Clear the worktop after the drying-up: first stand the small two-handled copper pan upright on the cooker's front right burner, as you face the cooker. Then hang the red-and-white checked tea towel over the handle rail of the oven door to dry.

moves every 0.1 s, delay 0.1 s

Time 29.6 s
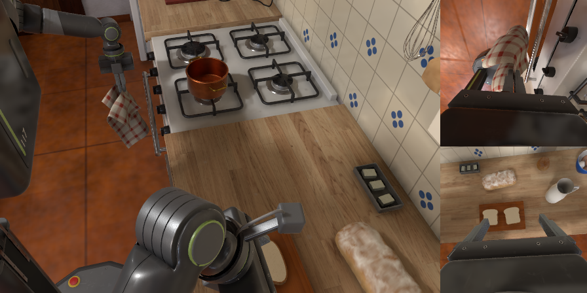C547 R518625303552585512524500403110e455614242 L411714512504598483597501524003e348631493

hold
hold
hold
hold
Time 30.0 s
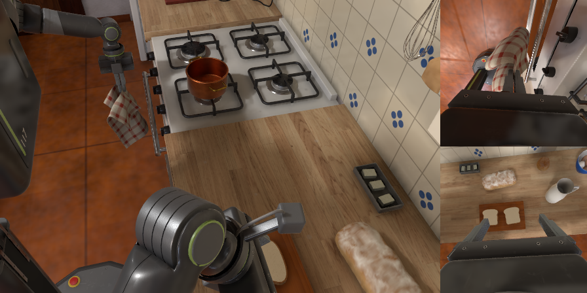C547 R518625303552585512524500403110e455614242 L411714512504598483597501524003e348631493

hold
hold
hold
hold
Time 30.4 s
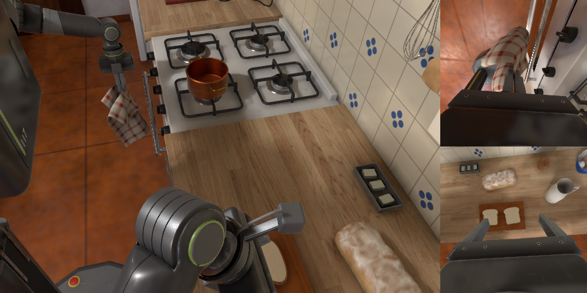C547 R518625303552585512524500403110e455614242 L411714512504598483597501524003e348631493

hold
hold
hold
hold
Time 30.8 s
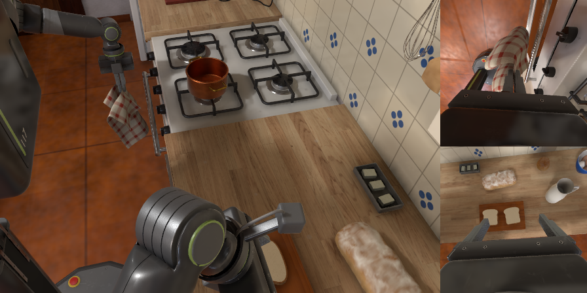C547 R518625303552585513524500403110e455614242 L411714512504598483597501524003e348631493

hold
hold
hold
hold
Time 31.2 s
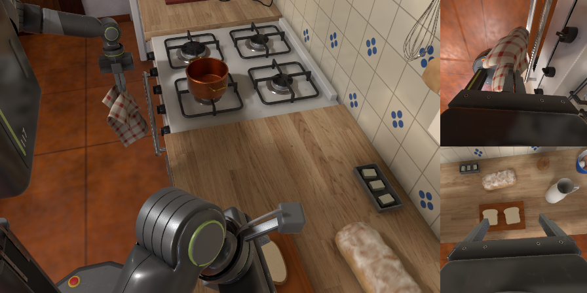C547 R518625303552585513524500403110e455614242 L411714512504598483597501524003e348631493

hold
hold
hold
hold
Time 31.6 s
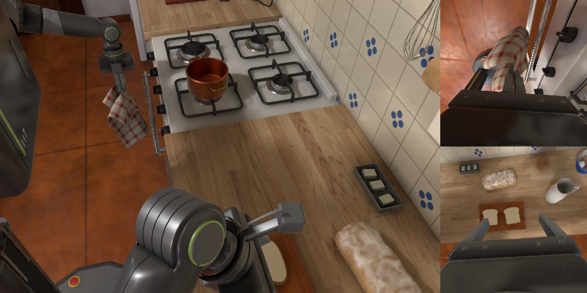C547 R518625303552585512524500403110e455614242 L411714512504598483597501524003e348631493

hold
hold
hold
hold
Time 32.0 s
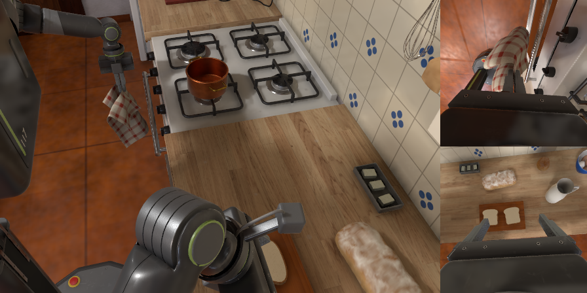C547 R518625303552585513524500403110e455614242 L411714512504598483597501524003e348631493

hold
hold
hold
hold
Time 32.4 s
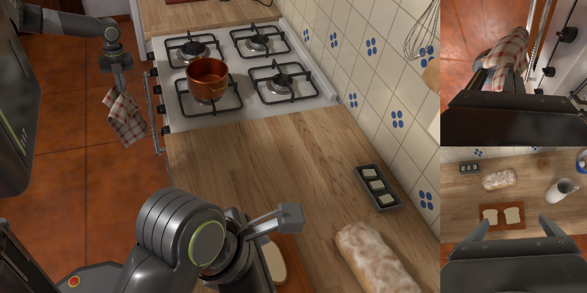C547 R518625303552585512524500403110e455614242 L411714512504598483597501524003e348631493

hold
hold
hold
L509499503499500502500
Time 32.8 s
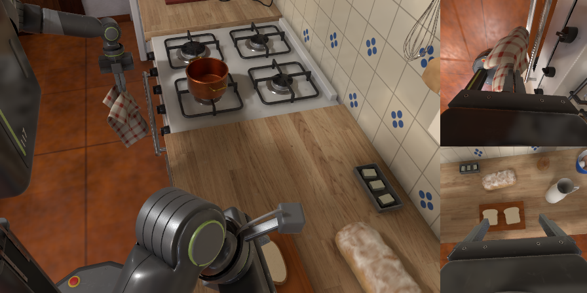C547 R518625303552585512524500403110e455614242 L411714512504598483597501524003e348631493

L520499507499500505500
L527499509499500507500
L530499511498500509500
L531499511498500509500
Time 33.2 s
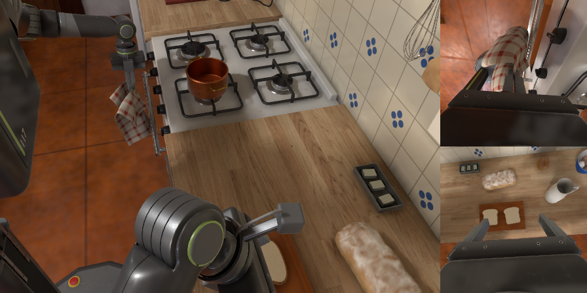C547 R518625303552585512524500403110e455614242 L420714515496598481597509524003e358637493

L530498510498500508500
L528500510499500507500
L526503509499500506500
L516510504500501501500
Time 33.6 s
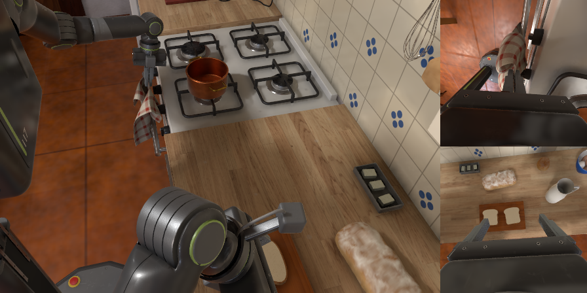C547 R518625303552585512524500403110e455613242 L435714520483596477595522523003e386644492

L505516501502501496500
L498520500503500492500
L497521499503500489500
L498522499504500486500
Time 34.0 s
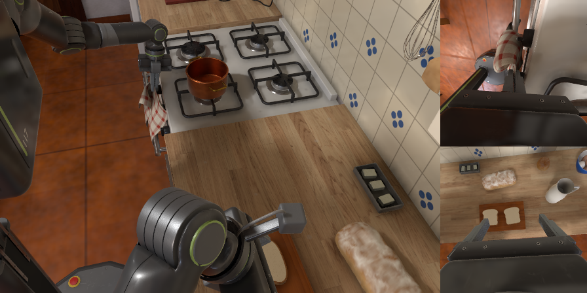C547 R518625303552585513524500403110e455613242 L437722521491597480596514523003e386646490

L500522499504500484500
L501521499504500483500
L501520498504500483500
L501518498504499483500
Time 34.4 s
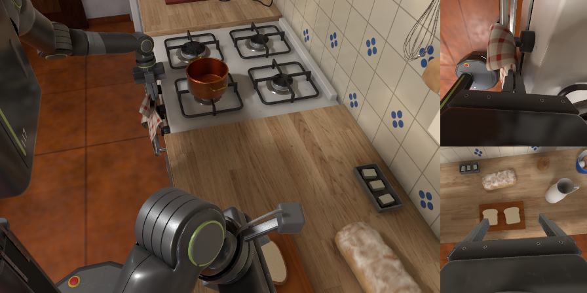C547 R518625303552585513524500403110e455613242 L437732520514598485597490523003e378648487

L500516498505499483500
L500514498505500483500
L501514498504500483500
L501514498504500484500
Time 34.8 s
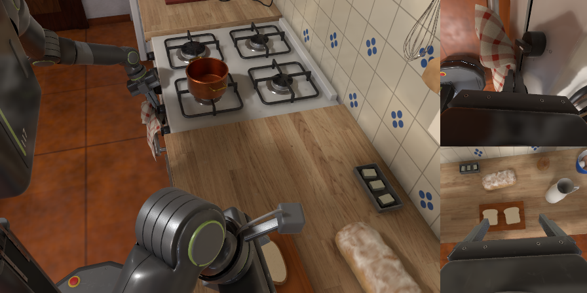C547 R518625303552585513524500403110e455613242 L438739520539592491591464522003e370651483

L501515498504500486500
L501517498503500489500
L501516499502500493500
L502515499502500495500
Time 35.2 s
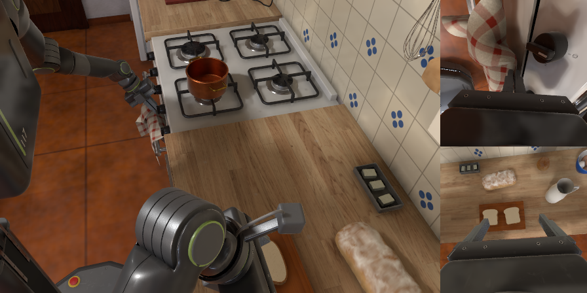C547 R518625303552585513524500403110e455614242 L438746519555583495582446520002e370654479

L502513499501500496500
L500508499
L499502499
L499500499
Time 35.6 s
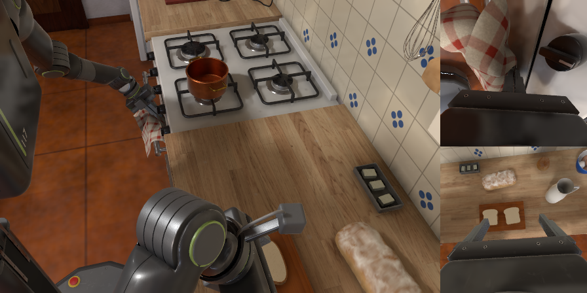C547 R518625303552585513524500403110e455613242 L439751519559581496580443519003e376656477

hold
hold
hold
hold
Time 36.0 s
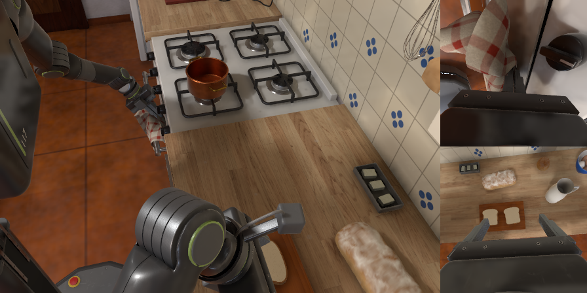C547 R518625303552585513524500403110e455613242 L439751519559581496580443519003e376656477

hold
hold
hold
hold
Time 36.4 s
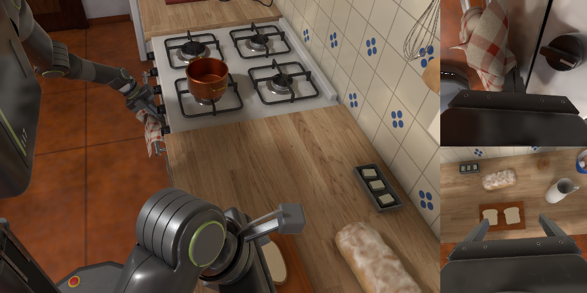C547 R518625303552585513524500403110e455613242 L439751519559581496580443519003e376656477

hold
hold
hold
hold
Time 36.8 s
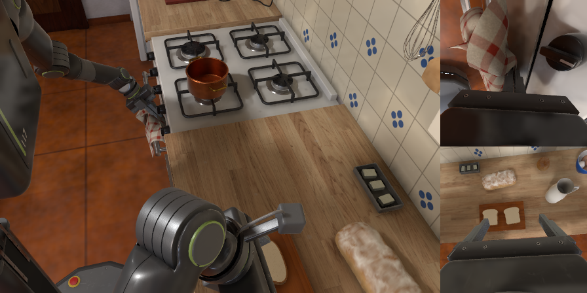C547 R518625303552585513524500403110e455613242 L439751519559581496580443519003e376656477

hold
hold
hold
hold
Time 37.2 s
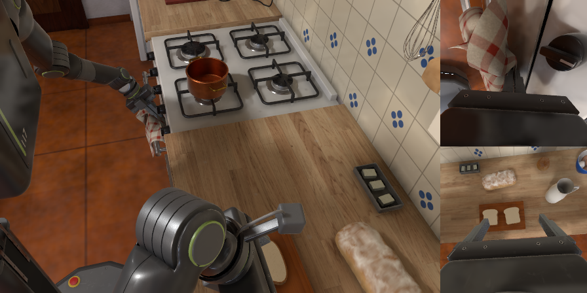C547 R518625303552585513524500403110e455613242 L439751519559581496580443519003e376656477

hold
hold
hold
hold
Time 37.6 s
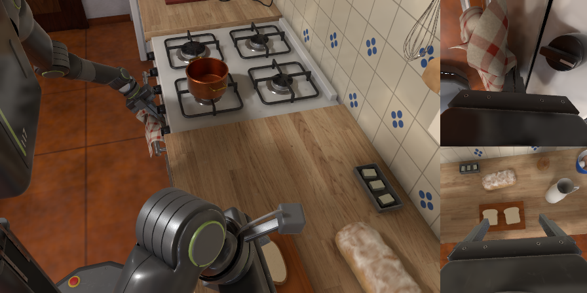C547 R518625303552585513524500403110e455613242 L439751519559581496580443519003e376656477

hold
hold
hold
hold
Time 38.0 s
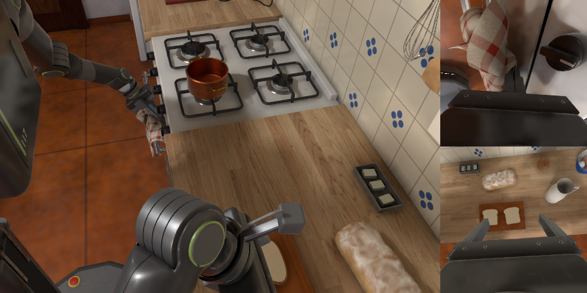C547 R518625303552585513524500403110e455613242 L439751519559581496580443519003e376656477

hold
hold
hold
hold
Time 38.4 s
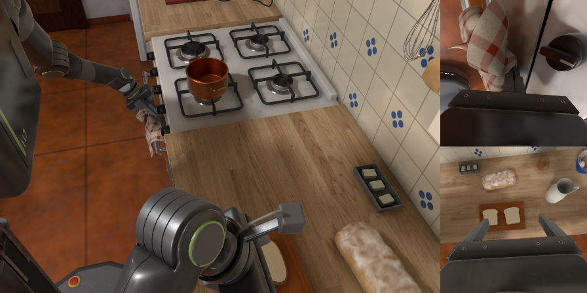C547 R518625303552585513524500403110e455613242 L439751519559581496580443519003e376656477

hold
hold
hold
L499499500501500500513
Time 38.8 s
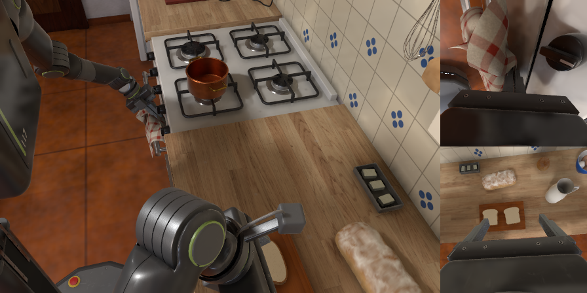C547 R518625303552585513524500403110e455613242 L439751519559581496580443519003e376656477

hold
hold
hold
hold
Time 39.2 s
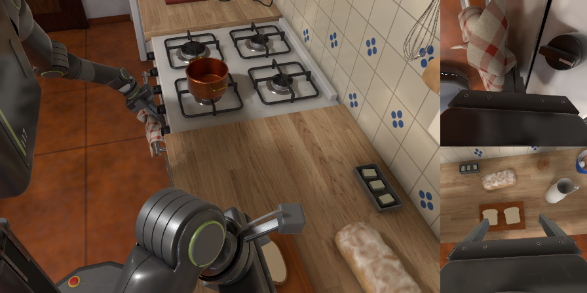C547 R518625303552585513524500403110e455613242 L439751519559581497580443519009e376657477

hold
hold
hold
L499498500500500499507
